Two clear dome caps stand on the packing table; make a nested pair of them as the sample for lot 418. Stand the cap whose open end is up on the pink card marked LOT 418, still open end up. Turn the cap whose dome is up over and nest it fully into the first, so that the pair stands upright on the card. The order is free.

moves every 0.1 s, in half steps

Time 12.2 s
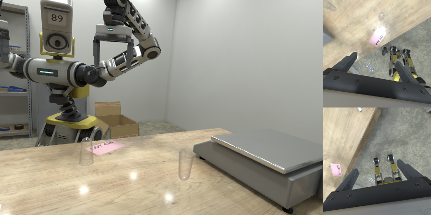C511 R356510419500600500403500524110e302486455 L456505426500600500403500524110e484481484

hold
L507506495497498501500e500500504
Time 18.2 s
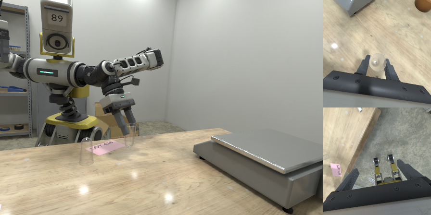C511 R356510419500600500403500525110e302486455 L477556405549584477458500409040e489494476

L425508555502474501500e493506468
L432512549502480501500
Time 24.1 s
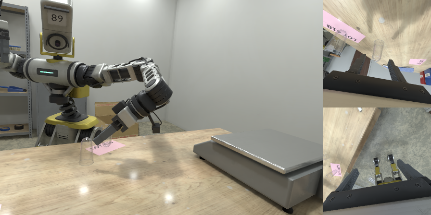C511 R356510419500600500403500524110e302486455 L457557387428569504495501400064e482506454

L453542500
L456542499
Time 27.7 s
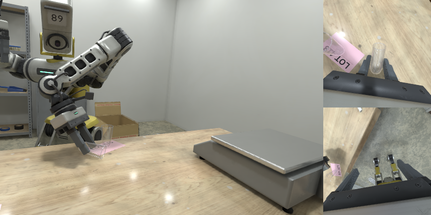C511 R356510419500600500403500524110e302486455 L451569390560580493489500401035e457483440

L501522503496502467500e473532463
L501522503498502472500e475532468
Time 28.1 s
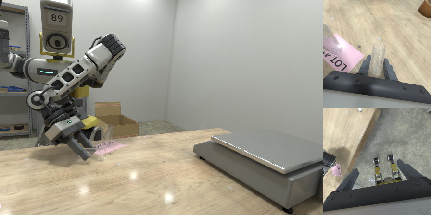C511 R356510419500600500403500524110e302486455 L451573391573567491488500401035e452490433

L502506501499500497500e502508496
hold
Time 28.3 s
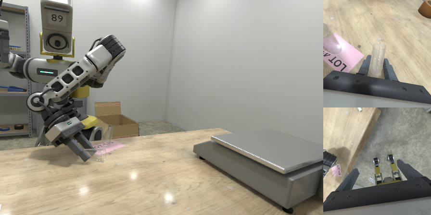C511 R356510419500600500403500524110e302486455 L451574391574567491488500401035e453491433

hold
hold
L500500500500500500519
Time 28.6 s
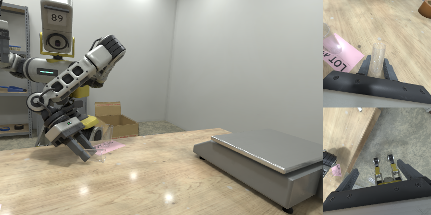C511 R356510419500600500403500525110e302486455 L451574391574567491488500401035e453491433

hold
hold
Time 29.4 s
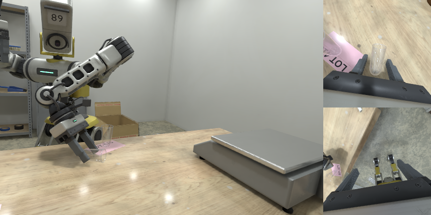C511 R356510419500600500403500525110e302486455 L452574391561579493488500401054e460491437

L507502499504500538500
L507500499503500539504
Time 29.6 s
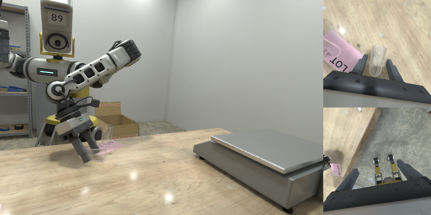C511 R356510419500600500403500524110e302486455 L453574391549587494488500401054e466492441

L507500499503500539500
L507500499506500538500
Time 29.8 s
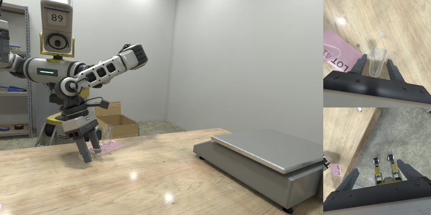C511 R356510420500600500403500524110e302486455 L454574391535594496488500401058e472494446

L507500499506500538497
L507500499504500538500
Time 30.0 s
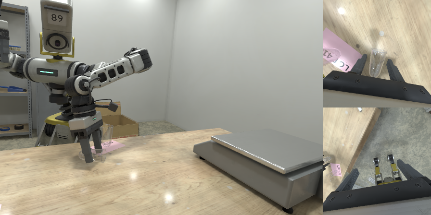C511 R356510419500600500403500524110e302486455 L454574390521598498488500401055e477497450

L505500498504500538500
L504500500504500538500
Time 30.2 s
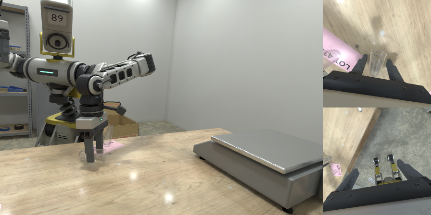C511 R356510419500600500403500524110e302486455 L455574390507600499488500401055e481501453

L506500501504498538500
L507500499506498538500
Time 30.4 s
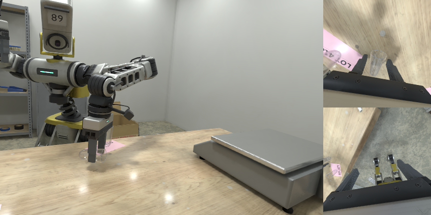C511 R356510419500600500403500524110e302486455 L456574390492600501489500401055e483504456

L507502499506500538500
L507502499504500538500
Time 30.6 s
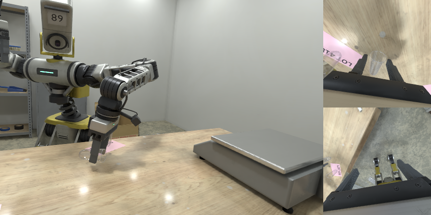C511 R356510419500600500403500524110e302486455 L456574390478597503488500401055e485506457

L507500499503500539500
L505500498503500539504
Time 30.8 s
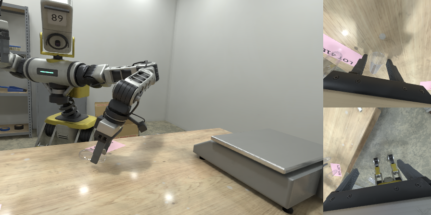C511 R356510419500600500403500524110e302486455 L457574390463593504488500401055e486509458

L504500500504500538500
L504500500505500531497
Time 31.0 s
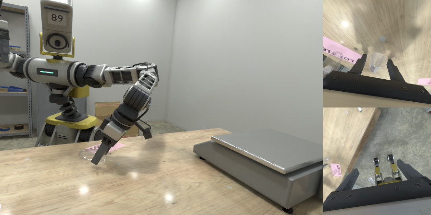C511 R356510419500600500403500525110e302486455 L458574390451587506488500401059e486510458

L504500500502500523500
L503500499502500514500
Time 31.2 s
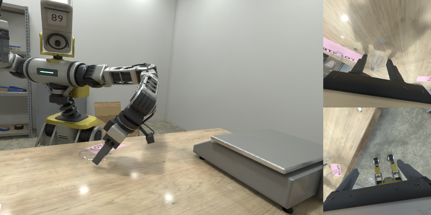C511 R356510419500600500403500525110e302486455 L458574390444583506488500401056e485511457

hold
hold
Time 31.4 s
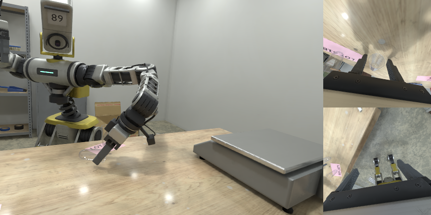C511 R356510419500600500403500525110e302486455 L458574390443582507488500401056e485511456

hold
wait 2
L500500500500500500480
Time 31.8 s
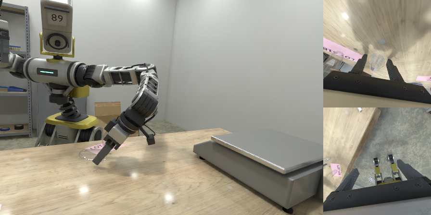C511 R356510419500600500403500524110e302486455 L458574390443582507488500401056e485511456

hold
hold
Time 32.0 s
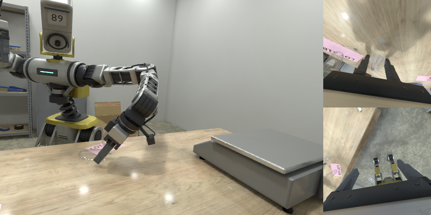C511 R356510419500600500403500524110e302486455 L458574390443582507488500401040e485511456

hold
hold
hold
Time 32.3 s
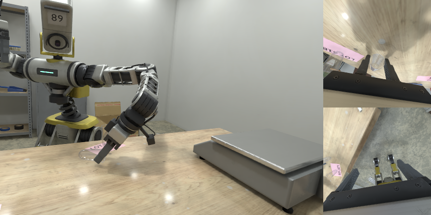C511 R356510419500600500403500524110e302486455 L458574390443582507488500401040e485511456

L499484502498500495500
L500468504499502488500
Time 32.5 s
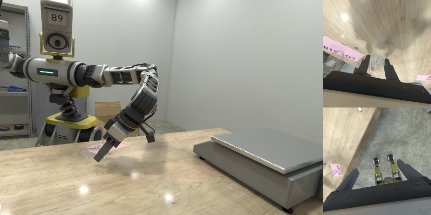C511 R356510419500600500403500524110e302486455 L458571390446584506488500401040e485511457

L501452512499502479500
L501442516496504471500
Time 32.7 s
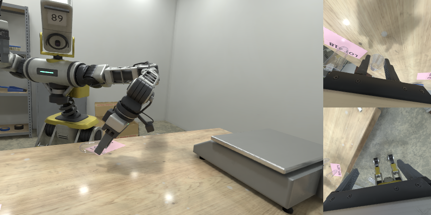C511 R356510419500600500403500525110e302486455 L458566392453588506487500401040e486510459

L500438518494504466500
L499442520495504464500
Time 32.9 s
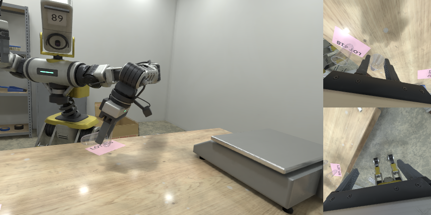C511 R356510419500600500403500525110e302486455 L458559394466594504486499401040e488509462

L501444521496504462500
L501444521496506462500
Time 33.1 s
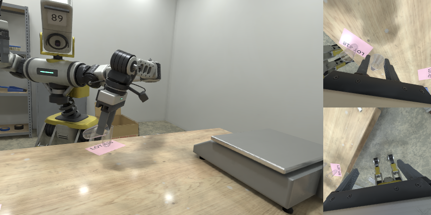C511 R356510419500600500403500525110e302486455 L458553396479598503484499401040e488507464

L501444521495506464500
L501446521495504464500
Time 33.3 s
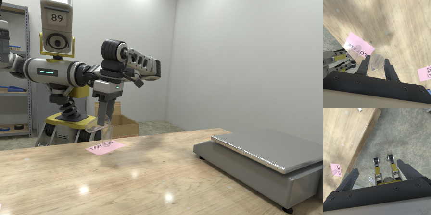C511 R356510419500600500403500524110e302486455 L459547398493600501482500402040e488505464

L499452524495504464500
L499460526493504463500
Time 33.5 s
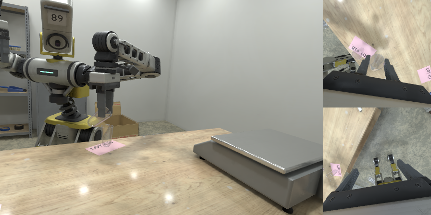C511 R356510419500600500403500524110e302486455 L458542401507600498481500402040e487502464

L497472530493506463500
L498482532493506463500
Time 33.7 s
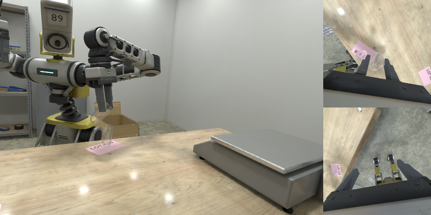C511 R356510419500600500403500524110e302486455 L458539404521598495478500402040e487500465

L499486535492504465500e496476509
L499486535492504465500e493462514
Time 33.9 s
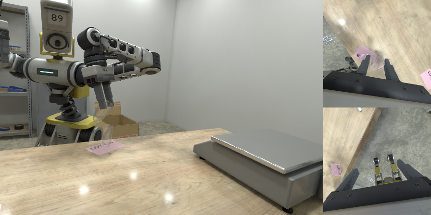C511 R356510419500600500403500524110e302486455 L458537408534594491477499403040e487498466

L499484535492504465500e487452514
L498486532492504465500e481442516
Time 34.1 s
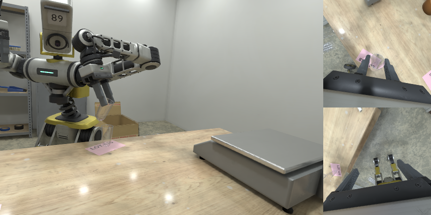C511 R356510419500600500403500525110e302486455 L458536412546588488475500403040e486493468

L499492530492504465500e473434514
L498500528490504464500e464428511
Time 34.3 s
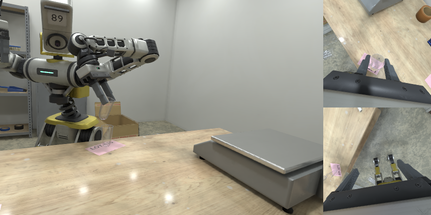C511 R356510419500600500403500524110e302486455 L458535415557580484474500404040e483486469

L499508521490504464500e455430501
L499512515491504467500e450438489
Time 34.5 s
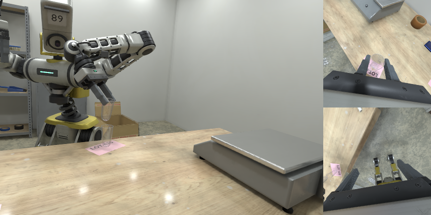C511 R356510420500600500403500524110e302487455 L458536417567571480472500404040e478478469

L499512511493504477500e457452488
L498508508496504485500e469470492
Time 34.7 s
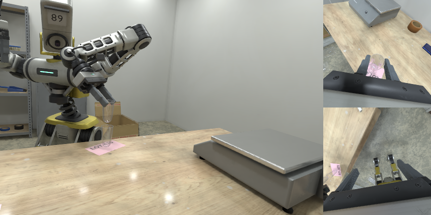C511 R356510419500600500403500524110e302486455 L458537418573565478471500404040e473473468

L498504504497502492500e483486494
hold
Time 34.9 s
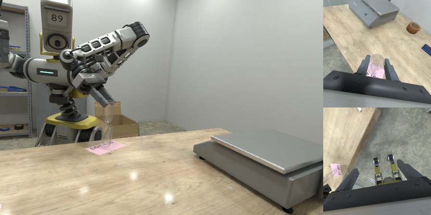C511 R356510419500600500403500525110e302486455 L457538418574563477470500405040e471471467

hold
hold
L500508500
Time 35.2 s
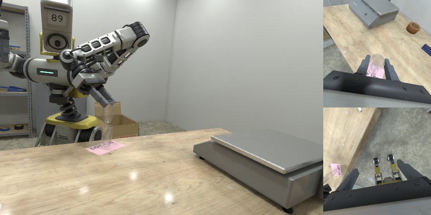C511 R356510419500600500403500525110e302486455 L457538418574563477470500405040e471471467

L500518500
L502534501
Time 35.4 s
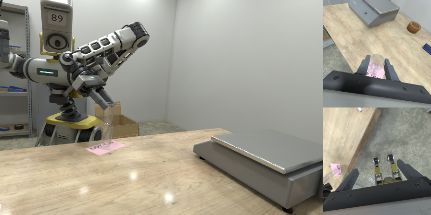C511 R356510419500600500403500525110e302486455 L458540418574563477470500405040e470471466

L502546501
L500550500
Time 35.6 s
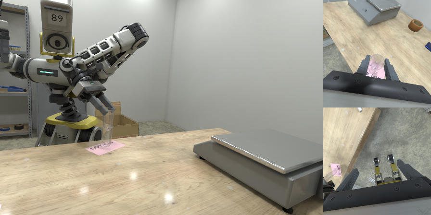C511 R356510419500600500403500524110e302486455 L458546418574563477470500405040e470473463

L498548499
L500538500502500501500
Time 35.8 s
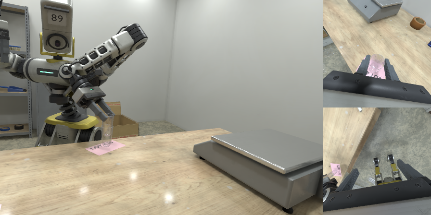C511 R356510419500600500403500524110e302486455 L458551418574563477470500405040e469474460

L500528500
L500518500
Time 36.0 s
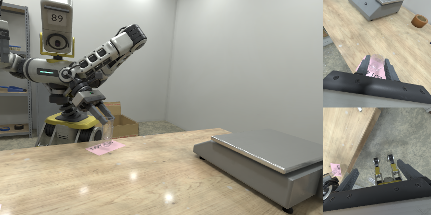C511 R356510419500600500403500524110e302486455 L458554418574563477470501405040e469475458

L500510500
hold
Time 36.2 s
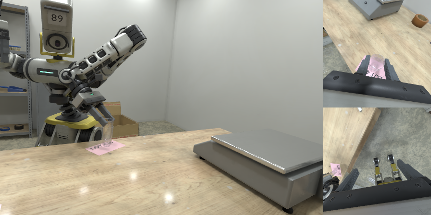C511 R356510419500600500403500524110e302486455 L458554418574564477470500405040e469476457

L500502500
hold
hold
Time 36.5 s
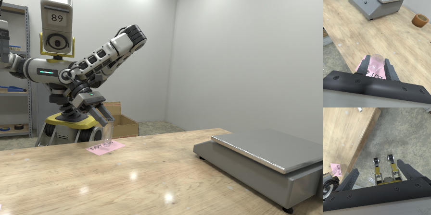C511 R356510419500600500403500524110e302486455 L458554418574564477470500405040e469476457

hold
L500504500
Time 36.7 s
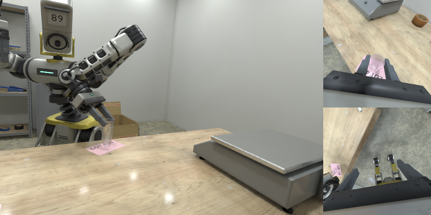C511 R356510419500600500403500524110e302486455 L458554418574564477470500405040e469476457

L500510500
L500500500
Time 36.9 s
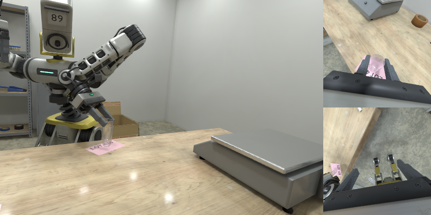C511 R356510420500600500403500524110e302486455 L458555418574563477470500405040e468476456

hold
hold
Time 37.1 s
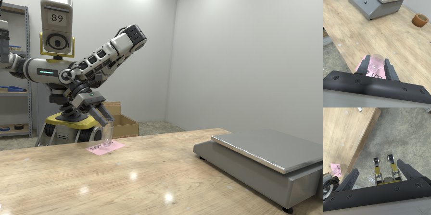C511 R356510419500600500403500525110e302486455 L458555418574564477470500405040e468476457

hold
hold
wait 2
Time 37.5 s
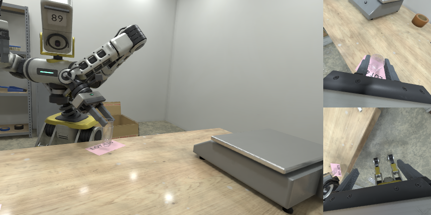C511 R356510419500600500403500525110e302486455 L458554418574564477470500405040e469476457

L500500500500500500523
hold
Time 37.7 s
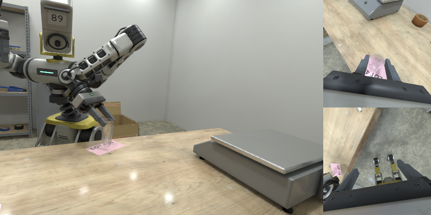C511 R356510419500600500403500524110e302486455 L458554418574564477470500405060e469476457

hold
hold
L499498502
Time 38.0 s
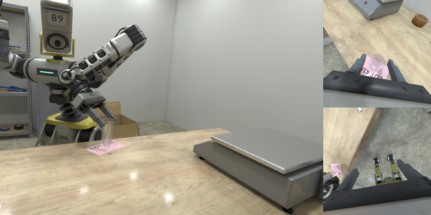C511 R356510419500600500403500524110e302486455 L458554418574564477470500405063e469476457

L494490504
L487480505500500500504
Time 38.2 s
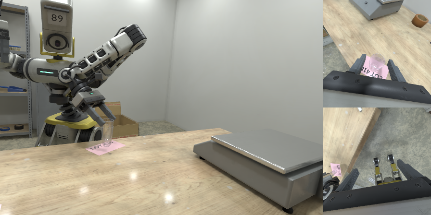C511 R356510419500600500403500524110e302486455 L457553419574564477470500404063e468475457

L478464505
L470448508500500500505
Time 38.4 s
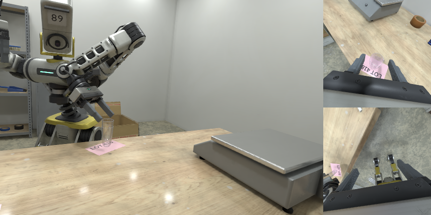C511 R356510419500600500403500524110e302486455 L454548419574564477470500405072e467474458

L464432511
L463420513500498500506
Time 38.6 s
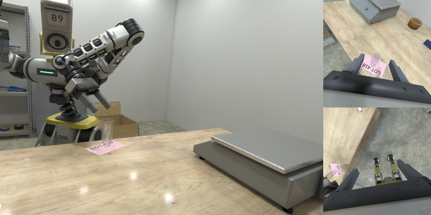C511 R356510419500600500403500524110e302486455 L450540421574564477470500405078e465470461

L463412513
L464412511500500500500
